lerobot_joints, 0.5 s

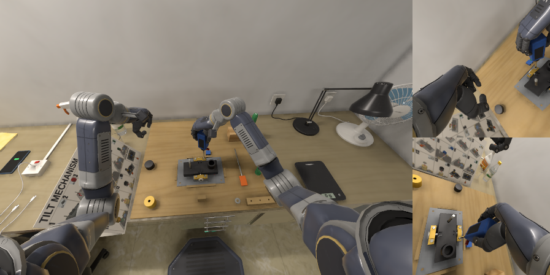R joints 12 44 -38 82 45 -83 -27, 539 -18 235, 0 -1 -100, 50 87 -1, 36, tips 15 21 124, 21 72 125, 4 72 126, -12 71 122, -28 68 109. L joints 25 42 -24 104 27 -104 -1, 525 200 325, 0 0 -100, -96 28 0, 11, tips 18 -29 107, 17 -65 108, 7 -44 74, -10 -40 66, -22 -39 59. Torso joints 672. Base. Head -4 50. Camera 111 -5 759, 64 -5 -77, -7 -100 0
{"right_j1.pos": 11.8, "right_j2.pos": 44.2, "right_j3.pos": -37.6, "right_j4.pos": 81.6, "right_j5.pos": 45.1, "right_j6.pos": -83.5, "right_j7.pos": -27.0, "right_grip.pos": 37, "right_thumb_x.pos": 14.7, "right_thumb_y.pos": 20.8, "right_thumb_z.pos": 124.3, "right_index_x.pos": 21.0, "right_index_y.pos": 71.5, "right_index_z.pos": 125.1, "right_middle_x.pos": 4.1, "right_middle_y.pos": 71.5, "right_middle_z.pos": 125.5, "right_ring_x.pos": -12.4, "right_ring_y.pos": 71.4, "right_ring_z.pos": 121.7, "right_little_x.pos": -27.7, "right_little_y.pos": 68.0, "right_little_z.pos": 108.9, "left_j1.pos": 24.9, "left_j2.pos": 42.3, "left_j3.pos": -24.1, "left_j4.pos": 103.9, "left_j5.pos": 27.2, "left_j6.pos": -103.5, "left_j7.pos": -1.3, "left_grip.pos": 11, "left_thumb_x.pos": 17.7, "left_thumb_y.pos": -28.9, "left_thumb_z.pos": 106.6, "left_index_x.pos": 17.5, "left_index_y.pos": -65.3, "left_index_z.pos": 107.6, "left_middle_x.pos": 6.6, "left_middle_y.pos": -43.7, "left_middle_z.pos": 73.7, "left_ring_x.pos": -9.6, "left_ring_y.pos": -40.1, "left_ring_z.pos": 65.9, "left_little_x.pos": -21.6, "left_little_y.pos": -39.2, "left_little_z.pos": 59.5, "t1.pos": 672.4, "forward.pos": 0.0, "left.pos": 0.0, "turn_left.pos": 0.0, "pan.pos": -4.2, "tilt.pos": 49.9}

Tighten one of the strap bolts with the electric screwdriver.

{"right_j1.pos": 11.9, "right_j2.pos": 43.5, "right_j3.pos": -37.7, "right_j4.pos": 81.0, "right_j5.pos": 44.9, "right_j6.pos": -82.7, "right_j7.pos": -27.7, "right_grip.pos": 22, "right_thumb_x.pos": 16.5, "right_thumb_y.pos": 57.8, "right_thumb_z.pos": 110.4, "right_index_x.pos": 20.4, "right_index_y.pos": 51.6, "right_index_z.pos": 119.1, "right_middle_x.pos": 4.9, "right_middle_y.pos": 58.3, "right_middle_z.pos": 121.3, "right_ring_x.pos": -11.8, "right_ring_y.pos": 65.2, "right_ring_z.pos": 119.8, "right_little_x.pos": -27.6, "right_little_y.pos": 67.9, "right_little_z.pos": 108.9, "left_j1.pos": 24.9, "left_j2.pos": 42.4, "left_j3.pos": -24.1, "left_j4.pos": 103.6, "left_j5.pos": 27.2, "left_j6.pos": -103.4, "left_j7.pos": -1.3, "left_grip.pos": 11, "left_thumb_x.pos": 17.6, "left_thumb_y.pos": -29.0, "left_thumb_z.pos": 106.6, "left_index_x.pos": 17.4, "left_index_y.pos": -65.2, "left_index_z.pos": 107.5, "left_middle_x.pos": 6.6, "left_middle_y.pos": -43.8, "left_middle_z.pos": 73.9, "left_ring_x.pos": -9.6, "left_ring_y.pos": -40.1, "left_ring_z.pos": 65.4, "left_little_x.pos": -21.4, "left_little_y.pos": -39.2, "left_little_z.pos": 59.5, "t1.pos": 672.3, "forward.pos": -0.1, "left.pos": -0.1, "turn_left.pos": 0.0, "pan.pos": -4.2, "tilt.pos": 49.9}
